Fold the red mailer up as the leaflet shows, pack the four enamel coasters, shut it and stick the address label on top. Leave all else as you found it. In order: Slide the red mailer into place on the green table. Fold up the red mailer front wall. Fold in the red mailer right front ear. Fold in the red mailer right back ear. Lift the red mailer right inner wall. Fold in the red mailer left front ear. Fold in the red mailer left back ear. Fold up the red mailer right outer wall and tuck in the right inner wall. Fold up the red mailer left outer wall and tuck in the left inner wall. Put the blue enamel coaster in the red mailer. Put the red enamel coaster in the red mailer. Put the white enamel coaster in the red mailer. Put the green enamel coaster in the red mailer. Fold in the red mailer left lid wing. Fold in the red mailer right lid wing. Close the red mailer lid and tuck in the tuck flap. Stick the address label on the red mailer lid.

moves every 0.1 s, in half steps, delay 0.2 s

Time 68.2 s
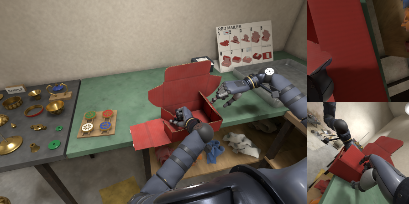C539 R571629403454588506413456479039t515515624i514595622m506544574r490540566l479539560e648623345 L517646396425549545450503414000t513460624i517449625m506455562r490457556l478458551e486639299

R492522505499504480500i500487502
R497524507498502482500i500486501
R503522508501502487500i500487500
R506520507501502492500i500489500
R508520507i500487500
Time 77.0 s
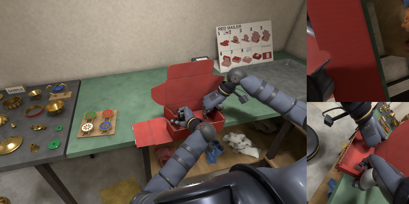C539 R564646401521597514403522491025t515519625i515574625m506544574r490540566l479539559e637615355 L518646396425549544451503413000t512461624i517449625m506455562r490457556l478458551e487639300

Rr500500504 L488492504498500499500t501502500i500497500
Ri500502501 L487446501489502489500t502508500i499490500m500501503r500501502l500501501
R503486503497502507500t500498500i500505501 L486410497484502481500t502518499i498481499r500501504l501503503e489478539
R509442504498506521500r500500499 L485410488479500477500t502517500i498481500m500501507r500503505l500502505e497474546
R506404502501508530500 L472430478480504475500t502511500i499487500m500500503r500501506l500501503e485480522
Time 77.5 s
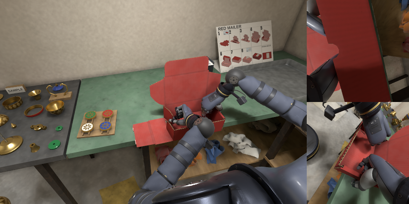C539 R563647401521597514403522491024t515519625i515571625m506544574r490539569l479539560e637616355 L517641396427555541451500413002t512466624i517444625m506455563r490458556l478459551e487638302

R501396496502510533500i500500499r500500498 L453454467485514473500t501503500m500501507l500500502
R469428490501508524500i500499500 L434474459489520472500r500500504l501500502
R428474487500504511500i500499500r500501499 L425486460494524472500m500501505
R424524492500500504500r500501499 L420492456498524473500m500500502r500500502
R454568497 L419498449499526474500t500501500i500499500l500500502
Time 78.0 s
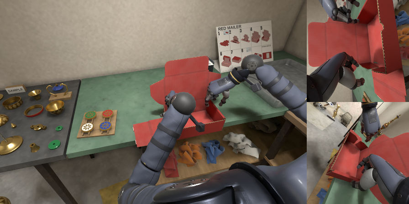C539 R562627401499599514400499498028t515517625i515576625m506544574r490539567l479539560e641614355 L507625389447577536443498418025t515481624i515425625m506457572r490460564l478461556e478633304

R486594499 L425508439507526477500t500509500i500491500r500500501e436494377
R499600497 L431518428518522481500t500517500i500482500l500500502e458498344
R501582498 L436532422525520484500t501524500i500476500m500500501e494504328
R501554498500500500500 L439544419530518488500t501523499i501478498e521500326
R502532501 L449558422531510491500e543496339
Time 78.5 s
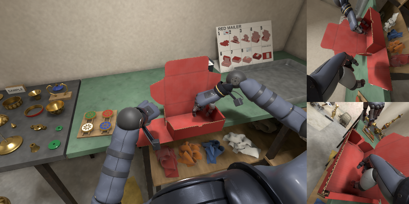C539 R551645400497599514400497498028t515517625i515576626m506544574r490540567l479539560e635621351 L487626374475583550426517435037t514489624i515417626m506457574r490460566l479461559e460632273

L462572432531502493500e565496360
Rt503502500 L478588442526494495500i500496499e588504388
R505530504 L492598450523486496500t500501500
Rt503502501 L500576466516486498500
L502534488
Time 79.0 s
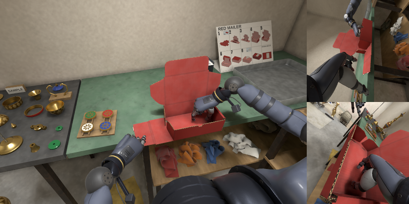C539 R550648400498599515400498498029t513516624i515576626m506544574r490540567l479539560e635623350 L475641353486567573424541449069t515512623i516399625m506457575r490460566l479461560e474631232

Rt504502501 L501510503
R503530503t504502501
Rt504502501
Rt504503501 L500530511502500501500
L499574519508502501500
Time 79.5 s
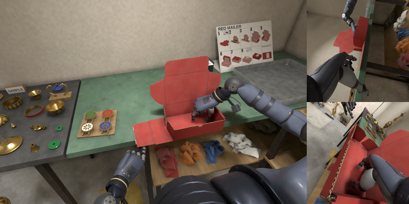C539 R550648400498599515400498498029t514517624i515576626m506544574r490540567l479539560e635623350 L475651348482561577428545447071t515512623i516396624m506457575r490460566l479461560e485633225

Rt505502501 L495578541508502501500
L487546566504500501500
L486506559
Rt505502500 L490476526496500500500
L496454505494504498500
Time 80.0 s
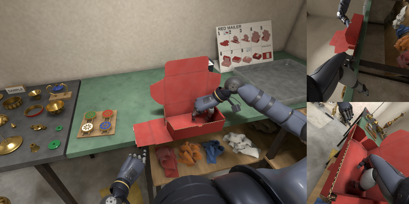C539 R550648400498599515400499498028t514517625i515576626m506544574r490540567l479539560e635622350 L474663357482557580427547450071t515512623i516396624m506457575r490460566l479461560e490640235

L500438504493510497500t500497501i500501500
L506428513491518495500t500493502i500505501m500500499
L513424522490524492500t500478504i500519504m500500497r500500498l500500498
L525424529487526490500t500468504i500528503r500500497l501500497
L543426534483528489500t501456499i501539498m500500497r500500497
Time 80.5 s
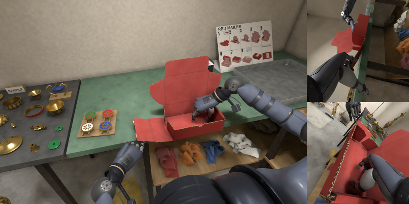C539 R550648400498599515400499498028t515517624i515576626m506544574r490540567l479539560e635622350 L473650360490562578424546454066t515510624i516401626m506457574r490460566l479461560e476636238

Rt505503501 L552432542479530488500t501474499i501521498m500500497r500500497l501499497
L558440550475530486500t499505497i498490496m500500503r500500502l500500502
L557450557470530488500t499520498i497469496r500500502
L558460561465528491500t499515499i497469495l500500503
Rt507502501 L554468566462526494500t500492499i498494497r500500502l500500502
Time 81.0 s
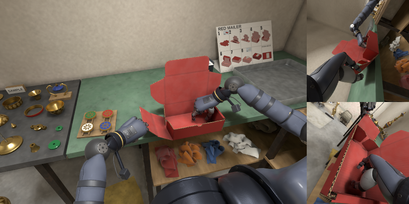C539 R550648400498599515400499498028t514517624i515576626m506544574r490540567l479539560e635622350 L487630369517574565418547467005t516470626i517442627m506457571r490460563l479460556e456628257

L546476565462522498500t500495500i498498498l500500501
Rt508501501 L535496559466520500500t500502500i499498499
L524518550473518498500
L513532533485514494500i501496501
Rt509500501 L507538516498508489500
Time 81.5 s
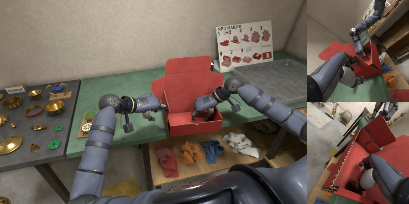C539 R550648400498599515400498498027t513518624i515576626m506544574r490540567l479539560e635622350 L501624383531590530413540472026t515479625i513419622m506457574r490460566l479461560e452619293

L510534508i501501502
L518522509500498500500i501500502
Rt510501500 L522518509496498509500i501499503
Rt510501500 L523520507493498517500i501498502
L519522507493498519500i501498502
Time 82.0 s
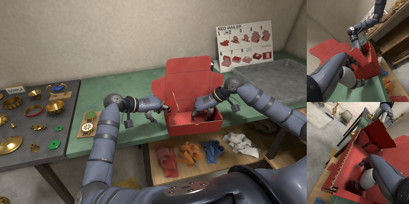C539 R550648400498599516400499498028t513517625i515576626m506544574r490540567l479539560e635622350 L504630387539589523414544475031t515485625i514421623m506457574r490460566l479461560e457621299

Rt510500500 L510522506495498519500i501498501
Rt511500501 L502520505495498518500i501499501
L496522505495498513500
Rt511500501 L496526505496500509500i501504500
L496528505i501506500
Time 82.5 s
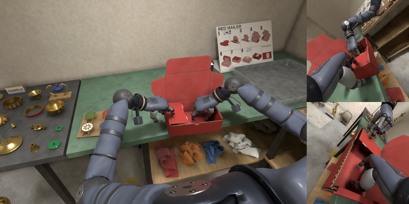C539 R550648400498599516400498498027t514518624i515576626m506544574r490540567l479539560e635622350 L507633387525595519409530472033t515485625i515417626m506457574r490460566l479461560e457619302

Rt512499501 L506532507497500501500i501508500
L522536511500500496500i501510500
Rt513499501 L534544513500500494500i501509501
Rt513499500 L538546513500500496500i501504501
Rt513499500 L532532512496500505500t500499499i501503500
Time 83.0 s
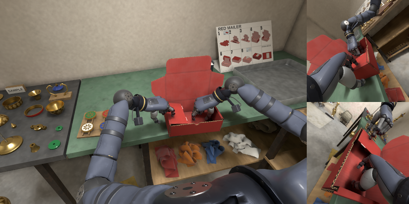C539 R550648400498599516400498498027t513518624i515576626m506544574r490540567l479539560e635622350 L508634388528594521409533473033t515485625i514418625m506457574r490460566l479461560e458620302

Rt513499500 L521508512493498519500t500493499i501507499m500500498r500500498l500500499
L513502510490496531500m500499499l500500498
Rt513499501 L506512507489496534500t500493499i500507499r500500498
L502520505487496534500t501493499r500499498
Rt513498501 L502520505487496534500t501492499i500504500m500500499l500500499
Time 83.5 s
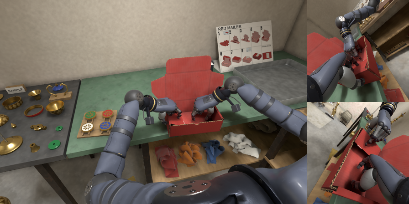C539 R550648401498599516400498498027t515518624i515576626m506544574r490540567l479539560e635622350 L515638390519597517407524471027t515482624i515423625m506457573r490460565l479461559e461620306

L502520505489496534500t501492499i500504500
L504522506490496532500t501492499i501505500
L504524506489498528500t501490499i501507500m500500499r500500499l501500499
L506524507491498524500t502489498i501507499
L505524504493498517500t502486498i500507499l500499499
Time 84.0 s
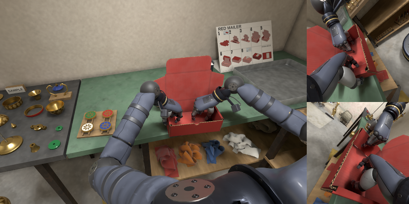C539 R550648401498599516400498498027t515518624i515576626m506544574r490540567l479539560e635622350 L514642390490599508406493467020t515477624i515428624m506456571r490459563l478461557e463615315

L505522504t502485498i500506499m500500499r500500499l500499499
L501516503t503482496i500505499m500500499
L497512501t503481495
L494510500t504480495i501504499m500500499
L494510500t504480495i501505499l500500499
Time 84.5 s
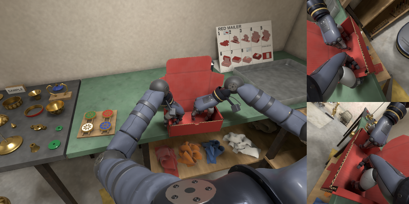C539 R550648401498599516400498498028t515517624i515576626m506544574r490540567l479539560e634622350 L514645390474597503409477466014t514476624i516437624m506456569r490458561l479460556e465613319

Rt514498501 L492508499i501507498
L490508498t504480494i501508498r500501500
L490504498500498494500t504479494i501509497m500500499r500501499
Rt513496500 L487500499502498488500t504478494i501511497
L485496501505498481500t504478493i501511496
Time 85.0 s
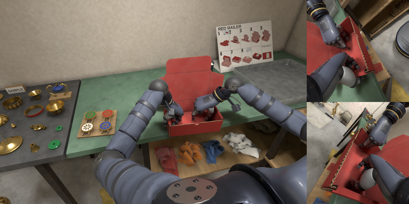C539 R550648401498599516400498498026t515519624i515576626m506544574r490540567l479539560e635622350 L514645390474596503409476467011t514473624i516437624m506456568r490457561l479460555e465613318

R502532494t512495500 L483492500508498475500t505476492i502511497l500500499
Rt511493501 L482492502507498477500t505474491i502509497r500502499
Rt510491501 L488492504505498482500t505471490m500500499r500501499
Rt509489502 Lt506469488
Rt507488502 L493496506502496490500t506467487i500506497m500500499
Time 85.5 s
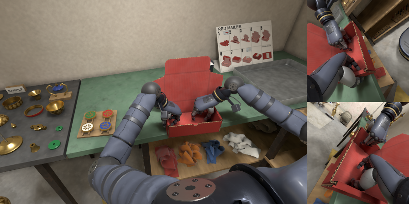C539 R550648401497599515400498498023t518522623i515576626m506544574r490540567l479539560e634622350 L513644389486599507406489469010t514475624i517443622m506456567r490455563l478460554e462615314

Rt507487502 L493496506t506467487i500507497m500500499l500499499
Rt506486502 Lt506466486i501508497r500502499
Rt505485502 Lt507465486i502509497
Rt505485501 L493494506502496488500t507465485i502510496m500501498r500501499
Rt504484501 L489492506502496477500t507464484i502511495
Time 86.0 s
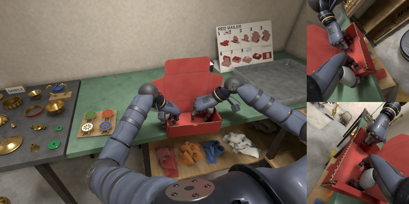C539 R550648400497599515400497498023t518522624i515576626m506544574r490540567l479539560e634622350 L512644389489599508405491469010t515474624i517443622m506455566r490454563l478459553e461615313

L487492506503496471500t507463483i501512495m500501498l501500499
R509532499t503483501 L483490506503494471500t508461482m500501498
Rt503482501 L483492506503494475500t509459481m500501498
Rt503481501 Lt510457480m500501498
Rt502481501 Lt510456479i502509496m500501498r500503498
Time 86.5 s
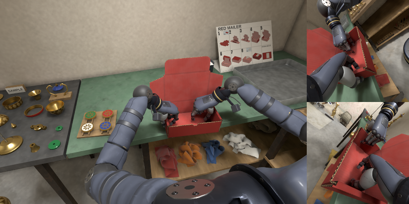C539 R550648400497599515400497498023t518522624i515576626m506544574r490540567l479539560e634623350 L512643388501600509405504470011t513476624i517447621m506453568r489452564l479459552e460617310

Rt502480501 Lt510455478
Rt502479500 Lt510454477i502510495m500501498l500499499
Rt501479500 Li502511495
Rt501478500 Lt509455478m500501498r500503497
L489500506497494497500t509463485i500504499
L493506506496494511500t509470489i498497501m500501498
Rt501478501 L498512506495492519500t508475492i497493502
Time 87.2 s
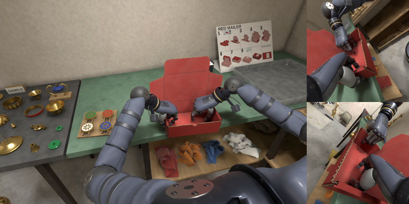C539 R549648400497599515400497498025t516520623i515576626m506544574r490540567l479539560e634623350 L512643388504599510405507470011t514476624i519448621m506452568r489451564l479458551e460617309

L500518506496494522500t507480494i498493502m500501498
L502522505495496524500t505483495i498494501
L503528503493496523500t503486496i499496501m500501498
R515532506 L505528504494496515500t502488497r501501499
L505524504t502490497m500501498
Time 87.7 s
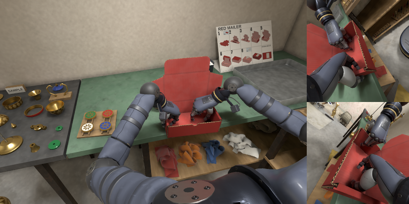C539 R549648400497599515400497498027t515518624i515576626m506544574r490540567l479539560e634623350 L511644389484598509406487469012t517473624i516439623m506453565r489453561l479458551e462614314

L503520503t502490498
Lt502491498m500501499r500502499
Li501500500
Rt501480500 Li500499500
R513532505 L501514503r500501499
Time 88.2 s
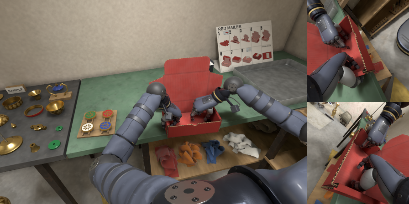C539 R549648399497599515400497498026t515519624i515576626m506544574r490540567l479539560e634623350 L511646389474596507408477468014t516474623i515435624m506455563r490454559l479458551e463614316

Lt503478494i501511497m500501502r500502500l500501501
L499514502t503467487i505527488
L499512502t504461483i506532484m500500501r500502499
L499512502t505459481i506532484l500499500
L497510503500498496500t505458481i505525488m500499499
L497506503500498489500t506458479i503517491
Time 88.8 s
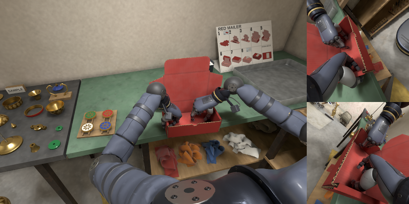C539 R549648399497599515400497498026t515519624i515576626m506544574r490540567l479539560e634623350 L511647389474596507408477468007t515472623i517445621m506455564r489455558l478459552e463614316

L494504504501498481500t506458479i501509496l500500499
L492504503502496477500t506459479r500501499
L490502505502494479500t507460480
Rt501479500 L490504505502494484500i497506497r500501499
L490504505501494486500t508458479i496505497
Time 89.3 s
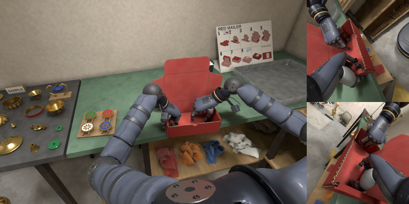C539 R549648400497599515400497498026t515519624i515576626m506544574r490540567l479539560e634623350 L512646388481598507406484469002t514472624i523456618m506455563r489454560l478457551e462614314

Lt509458479i497506496r500502499
Lt509457478r500502499
Lt509458478i501505497
Li501504498
L492510505498494493500
Rt501480501 L493518506497494501500
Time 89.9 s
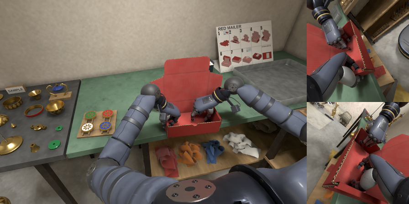C539 R549648400497599515400497498026t515519623i515576626m506544574r490540567l479539560e634623350 L511646388483598508406486470003t515472624i518454618m506454563r489453561l478457550e461615313

L494524504498492506500t510458478
Rt502481501 L496530505497494507500
L498536506496494505500
L498542506t505463482i503516490
L496546505r500501499
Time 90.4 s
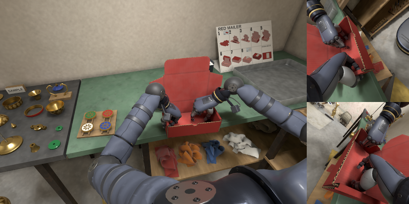C539 R549648399497599515400497498026t514519624i515576626m506544574r490540567l479539560e634623350 L511646388473596508408477469001t516469623i519451619m506454563r489454560l478458550e462614315

R513530510t504481500 L498548506
L495548507495498496500
Rt505482500
R510530508 Li503515492r500502499
Rt505484501
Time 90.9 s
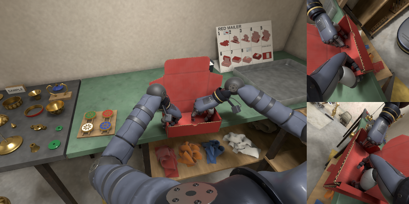C539 R550648399497599515400497498028t514517623i515576626m506544574r490540567l479539560e634623350 L511647389473596509408477468002t514470623i518452618m506455563r489454559l478458549e463614315

R507530509t506485501 L494546504
Rt506486501
Rt506488501
R507526505 L496534505
R503516503t506489501 L497516503
R501514509t506490501 L496510509495496496500
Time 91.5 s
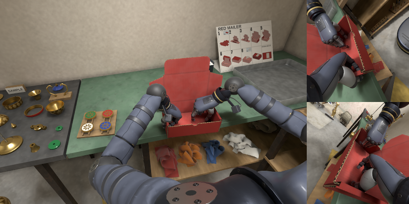C539 R550648399497599515400497498030t515516624i515576626m506544574r490540567l479539560e634623350 L511647389473596509408477468002t514471623i518453618m506455563r489455559l478458549e463614315

R499514519497498501500 L495508519
R500514534t504494501 L493508536499494497500
R498514551497496501500t501495500 L491508550499492497500
R497514559497494501500t500497500 L488508553498490495500
R496514561499494502500t498498500 L488508553498490495500
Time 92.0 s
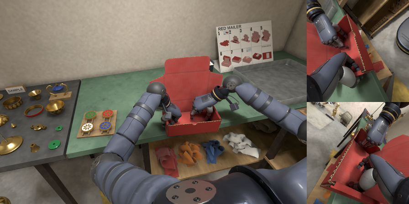C539 R549648403497599514400498497033t519512625i515576626m506544574r490540567l479539560e632621352 L511647391472596507408476468002t514470623i518452619m506455563r489454559l478457550e464613317

R497514559499494502500t497499500 L488508553500490496500
R496516561t497500501 L488508553500488496500
R495516562499496502500t497500501 L490508554
R495514562502494501500t497500501 L489508556500490496500
R496516554502494501500t496500500 L492508548500490496500
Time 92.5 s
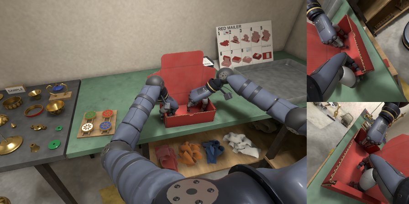C539 R547648418497599513400498492031t518514625i515576626m506544574r490540567l479539560e623614359 L509647404472596505410476463002t514470623i518452619m506455563r489454559l478457550e470609325

R499516540499496502500t496500500 L492508538t506463484r500501499
R501516526 L494508526t502482494i501508496r500501500
Rt498500500 L497508514499496497500t500501500i500501500r500500501
Lt500502500i500498500r500500501
Rt498500499 Lt500503500i500497501r500500501
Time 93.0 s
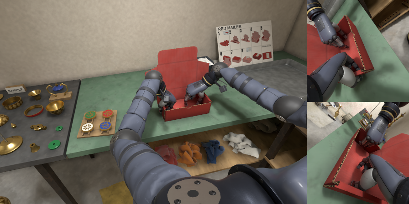C539 R545648429496599513401498488029t515516625i515576626m506544574r490540567l479539560e613605364 L508647414472596504412476460002t514470623i518452619m506455563r489454559l478458550e476605332

L496508505t500503500i500495501r500500499
Lt501508500i499486504m500501503r500502501l501502502
Rt498501500 Lt501509501i498481505m500501504r500502502l501502506
Lt501507501i498483504m500501507r501504505l500502506
Rt498502500 Lt500502501i498489502m500500506r501502503l500502510
